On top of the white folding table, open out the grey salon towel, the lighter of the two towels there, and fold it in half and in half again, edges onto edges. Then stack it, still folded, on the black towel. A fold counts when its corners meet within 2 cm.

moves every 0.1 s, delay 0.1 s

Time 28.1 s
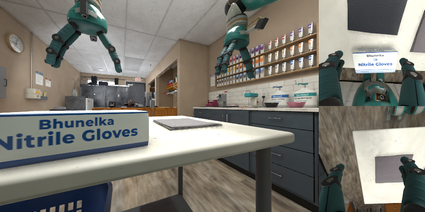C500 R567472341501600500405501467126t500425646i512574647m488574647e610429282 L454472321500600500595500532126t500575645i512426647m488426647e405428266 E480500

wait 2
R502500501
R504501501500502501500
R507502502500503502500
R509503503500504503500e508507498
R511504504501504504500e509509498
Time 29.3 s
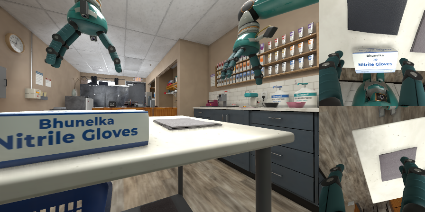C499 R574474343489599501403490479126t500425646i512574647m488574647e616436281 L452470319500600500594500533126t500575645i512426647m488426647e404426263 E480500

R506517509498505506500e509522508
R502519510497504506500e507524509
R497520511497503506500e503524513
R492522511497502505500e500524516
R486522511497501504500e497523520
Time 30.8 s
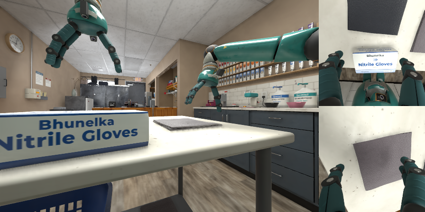C500 R546499361481597488405478479126t500425646i512574647m488574647e605463311 L454472321500600501595500532126t500575645i512426647m488426647e406428266 E480500

R473495504504495494500e477489513
R474492504504496494500e478486510
R478493503504496494500e479488509
R481492503504497494500e482488506
R484492502504498495500e484489505
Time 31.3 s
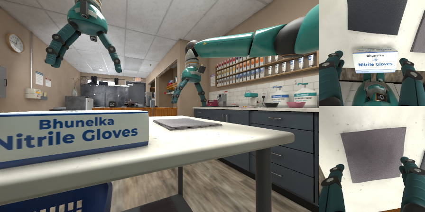C500 R531494362493600494405491469126t500425646i512574647m488574647e590454318 L452470319500600500594500533126t500575645i512426647m488426647e404426263 E480500

R487493501504498496500e488491503
R490494501503498497500e490492502
R493495501502499497500e492493501
R496497501502499498500e495496501
Re499498500
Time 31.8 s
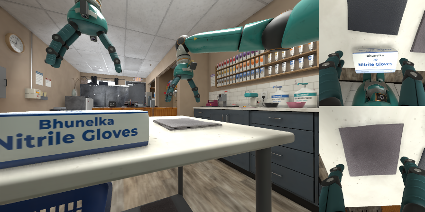C500 R525490363500600499406500466126t500425646i512574647m488574647e583449319 L452470319500600500594500533126t500575645i512426647m488426647e404426263 E480500

R500500500
hold
hold
R500501500
R500508500
R500517501500501500500
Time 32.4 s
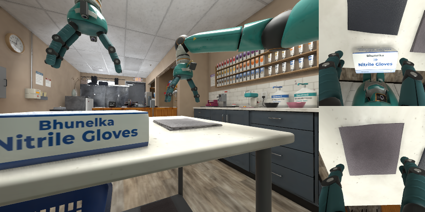C500 R527493364500600500406500467126t500425646i512574647m488574647e585451320 L454472321500600500595500532126t500575645i512426647m488426647e405428266 E480500

R500525502
R500529502500501500500
R500527502
R499522502
R499516501500501500500
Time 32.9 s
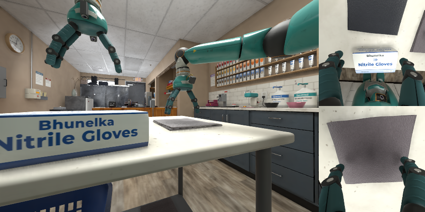C500 R527506365500600500405500468126t500425646i512574647m488574647e586455321 L454472321500600500595500532126t500575645i512426647m488426647e405428265 E480500

R500511500
hold
hold
R500500501
hold
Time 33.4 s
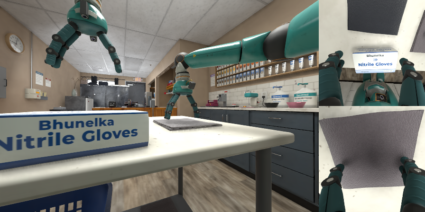C500 R527510365500600500405500469126t500425646i512574647m488574647e586457321 L454472321500600500595500532126t500575645i512426647m488426647e405428266 E480500

hold
R500502500
R500504500
R500505500
R500505500
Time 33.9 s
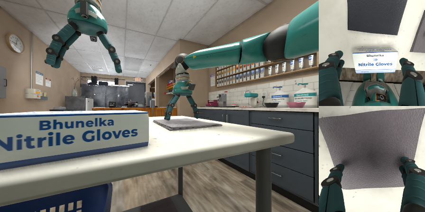C500 R527511365500600500405500469126t500425646i512574647m488574647e586458322 L454472321500600500595500532126t500575645i512426647m488426647e405428266 E480500

R500505500
R500505500
R500505500
R500505500
R500505500
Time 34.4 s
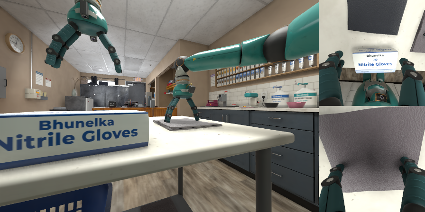C500 R527514365500600500405500469126t500425646i512574647m488574647e587459322 L454472321500600500595500532126t500575645i512426647m488426647e405428266 E480500

R500500500
R500499500
hold
hold
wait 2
R500501499500499500500
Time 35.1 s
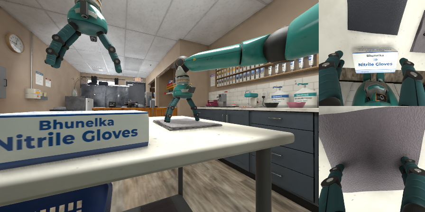C500 R527514365500600500405500469126t500425645i512574647m488574647e587459322 L454472321500600500595500532126t500575645i512426647m488426647e405428266 E480500

R501501497500495500500
R502502495500490500500
R502502492500486500500
R503502490500483500500
R503502490500482500500
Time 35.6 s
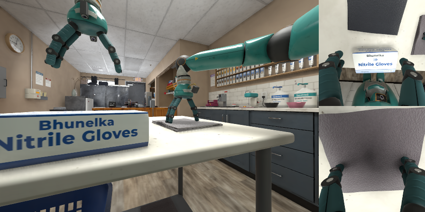C500 R527514363500600500411500454126t500425645i512574647m488574647e588459321 L454472321500600500595500532126t500575645i512426647m488426647e405428266 E480500

R503502490500482500500
R503502489500481499500
R504502489499481499500
R504503489499481500500
R504503489500481500500t500501500
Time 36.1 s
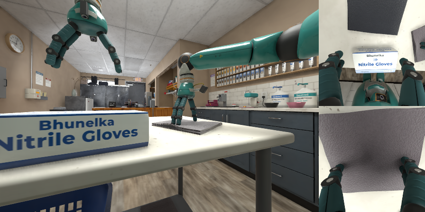C500 R529514357500600500432499427126t500425645i512574646m488574647e592459319 L454472321500600500595500532126t500575645i512426647m488426647e405428266 E480500

R503502489500481499500
R503502489500481499500
R504503490500481500500t500501501
R504503490500481500500
R504502489500481499500
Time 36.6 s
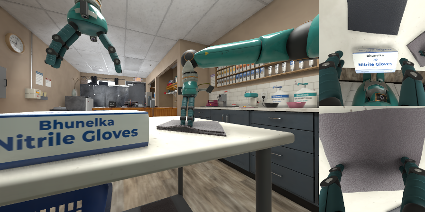C500 R531514351499600500461500408126t500425645i512574646m488574647e596459317 L454472321500600500595500532126t500575645i512426647m488426647e405428266 E480500

R503503489500481499500
R503503489500482500500
R504502489500482500500
R504503489500481499500
R504503489500481499500
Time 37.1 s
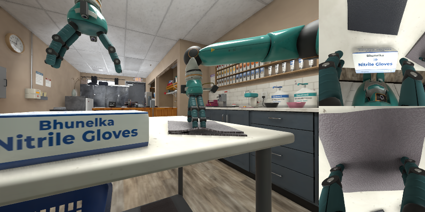C500 R532514345500600500494500400126t500425646i512574646m488574647e600459315 L454472321500600500595500532126t500575645i512426647m488426647e405428266 E480500

R504502489500481500500
R504503490500481500500t500501500m500501500
R503503491500484500500i500499501
R503502493500488499500
R502502495500491499500
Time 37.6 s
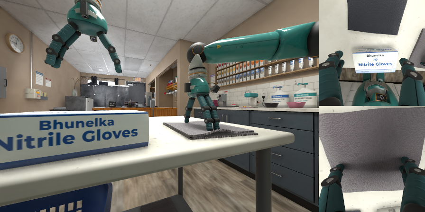C500 R534514340500600500525500403126t500425646i512574647m488574647e603459312 L454472321500600500595500532126t500575645i512426647m488426647e405428266 E480500

R502502496500493500500i500499500
hold
R501503499500498500500
hold
hold
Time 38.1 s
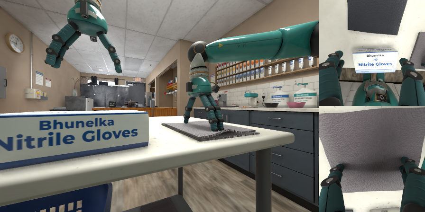C500 R534514339500600500533500406126t500425645i512574647m488574647e603459312 L454472321500600500595500532126t500575645i512426647m488426647e405428266 E480500

R501489499t500504500i500495500m500496500
R502478496t500512500i500488500m500488500
R505469487t500512500i500488500
R507466479501500500500t500510499i500489499m500490499
R508470477t500507500i500489500m500490500
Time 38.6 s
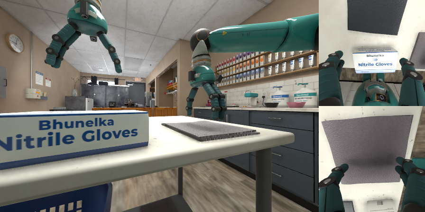C500 R536504335500600500533500406108t500437646i512562647m488563647e604456310 L454472321500600500595500532126t500575645i512426647m488426647e405428265 E480500

R508477479t500505500i500489500m500489500
R506484484t500505500i500488500m500488500
R504489489t500506500i500488500m500489500
R502494494t500507500i500489500m500489500
Rt500508500i500495500m500495500
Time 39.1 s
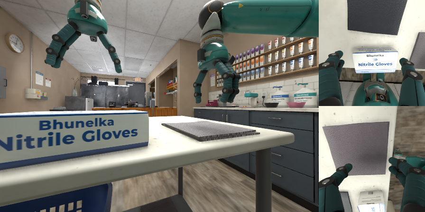C500 R539494326500600501533501406083t500446646i512545647m488547647e608452305 L454472321500600500595500532126t500575645i512426647m488426647e405428266 E480500

Rt500509500i500496500m500495500
Rt500509500m500496500
Rt500498500m500499500
Rt500511499i500487499m500488499
Rt500503500i500499500m500498500
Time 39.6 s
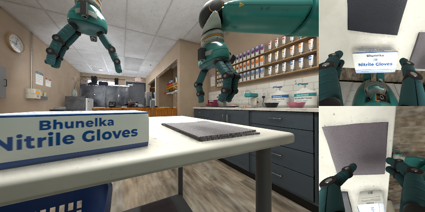C500 R539494326500600500533500406069t500454646i512539647m488541647e609452305 L454472321500600500595500532126t500575645i512426647m488426647e405428266 E480500

Rt500504500
R500502500t500499500m500504500
R501508498t500501500
R503516495499501500500t500501500
R504524492
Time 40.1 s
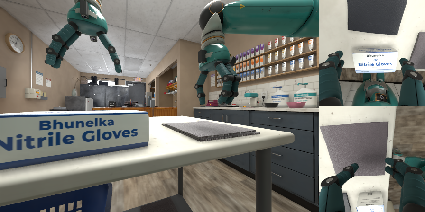C500 R540497325501600500533500406062t500460646i512538647m488539647e609453305 L454472321500600500595500532126t500575645i512426647m488426647e405428266 E480500

R505528491499501500500
R504526492499501500500
R503521493499501500500
R502515495
R502510496499500500500
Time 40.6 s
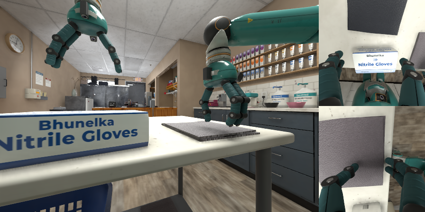C500 R542510320501600498531498405061t500460646i512539647m488539647e613455302 L454472321500600500595500532126t500575645i512426647m488426647e405428266 E480500

R501505498
hold
hold
R500501500
R500503500
R500504500
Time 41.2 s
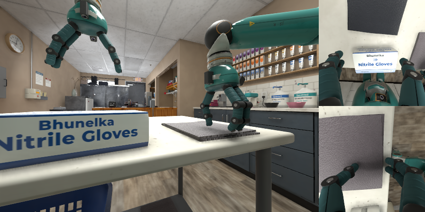C500 R542512320501600497531497405061t500460646i512539647m488539647e613456302 L454472321500600500595500532126t500575645i512426647m488426647e405428266 E480500

R500505500
R500505500
R501505500
R501506499501500500500
R500500500500500500500
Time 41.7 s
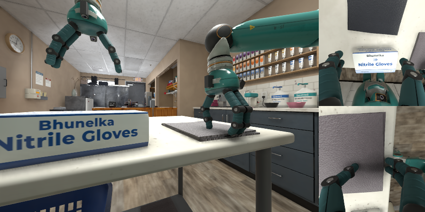C500 R542514320500600497531498405061t500460646i512539647m488539647e613456302 L454472321500600500595500532126t500575645i512426647m488426647e405428266 E480500

hold
hold
Rt500499500
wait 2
Rt500501500i500498500m500498500
Rt500505500i500495500m500495500
R499500502
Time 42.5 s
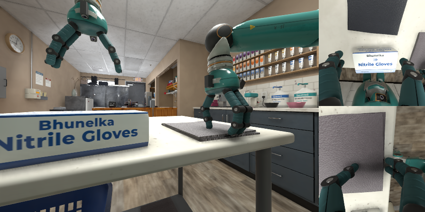C500 R542514320500600497531497405061t500460646i512538647m488538647e613456302 L454472321500600500595500532126t500575645i512426647m488426647e405428266 E480500

R499500503t500505500i500495500m500495500
R499501503t500505500i500495500m500495500
R499501503t500505500i500495500m500495500
R499501503t500505500i500495500m500495500
R499501503t500505500i500495500m500495500
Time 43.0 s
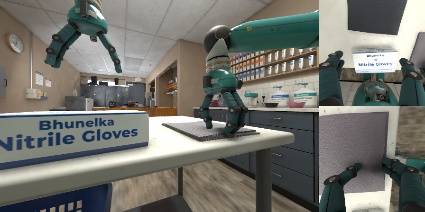C500 R542514321500600497531497405047t500467646i512531647m488531647e613456302 L454472321500600500595500532126t500575645i512426647m488426647e405428266 E480500

R499501502t500505500i500495500m500495500
R499501502t500505500i500495500m500495500
R499501503t500505500i500495500m500495500
R499501503t500505500i500495500m500495500
R499501503t500505500i500495500m500495500
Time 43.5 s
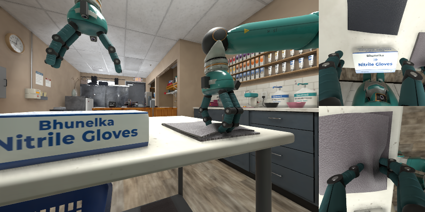C500 R541514323500600497531497405033t500474646i512524647m488524647e612457303 L454472321500600500595500532126t500575645i512426647m488426647e405428266 E480500

R499501503t500505500i500495500m500495500
R499501502t500505500i500494500m500495500
R499501502t500505500i500494500m500495500
R499501503t500505500i500494500m500495500
R499501503500500500500t500505500i500494500m500495500
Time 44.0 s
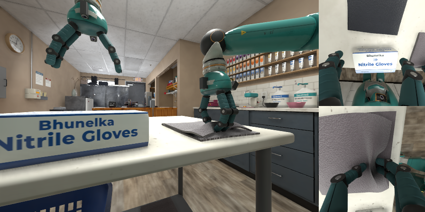C500 R540514324500600498531498405020t500480646i512516647m488517647e611457304 L454472321500600500595500532126t500575645i512426647m488426647e405428266 E480500

R499501502t500505500i500494500m500495500
R499501502t500505500i500494500m500495500
R499501503t500505500i500494500m500494500
Rt500505500i500494500m500494500
Rt500506500i500493499m500494500
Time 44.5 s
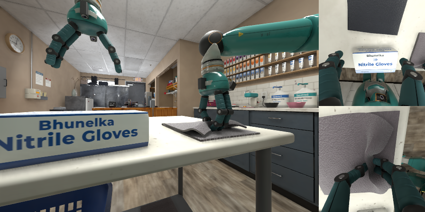C500 R540514326500600498531498405007t500486646i512509648m488511647e611458305 L454472321500600500595500532126t500575645i512426647m488426647e405428266 E480500

Rt500506500i500492499m500493500
Rt500501499i500492498m500493499
Rm500491498
Rt500514494i500488495m500489495
R500500500t500527487i500480489m500482490
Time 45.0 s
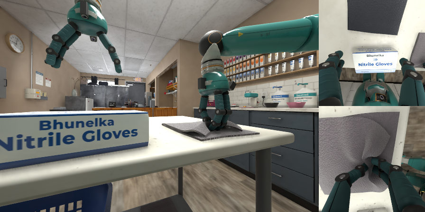C500 R540514326500600498531498405003t500486646i512505648m488505648e610458305 L454472321500600500595500532126t500575645i512426647m488426647e405428266 E480500

R500494501501500500500t500536478i500473483m500475484
R499485503502500500500m500474484
R497475507
R496468510501500500500t500533479
R495470513
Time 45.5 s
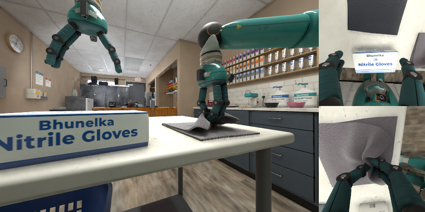C500 R539506328500600500531500405000t500489646i512504647m488505647e610456306 L454472321500600500595500532126t500575645i512426647m488426647e405428266 E480500

R495476513
R496483511
R497488508
R498494504
R500498502
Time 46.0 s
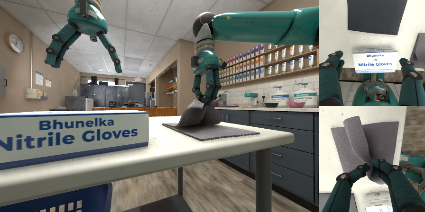C500 R537496334500600500531500405000t500489646i512504647m488505647e605455309 L454472321500600500595500532126t500575645i512426647m488426647e405428266 E480500

hold
R500500500
hold
hold
hold
hold
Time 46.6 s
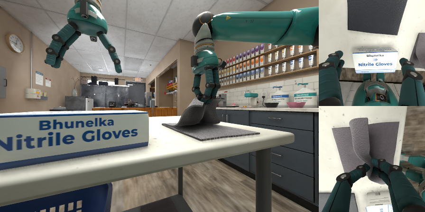C500 R537495334501600500531500405000t500489646i512504647m488505647e605455310 L454472321500600500595500532126t500575645i512426647m488426647e405428266 E480500

hold
hold
hold
hold
hold
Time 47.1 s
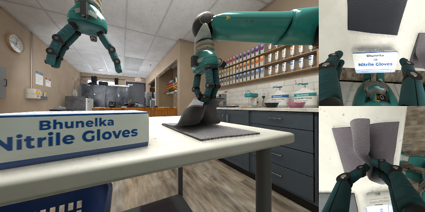C500 R537496334501600500531500405000t500489646i512504647m488505647e605455310 L454472321500600500595500532126t500575645i512426647m488426647e405428266 E480500

hold
hold
hold
hold
hold
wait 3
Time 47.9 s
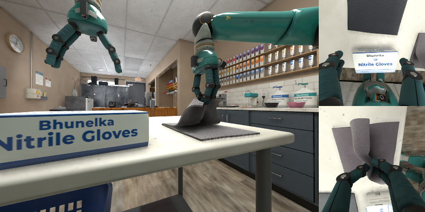C500 R537496334501600500531500405000t500489646i512504647m488505647e605455310 L454472321500600500595500532126t500575645i512426647m488426647e405428266 E480500

hold
hold
hold
hold
hold
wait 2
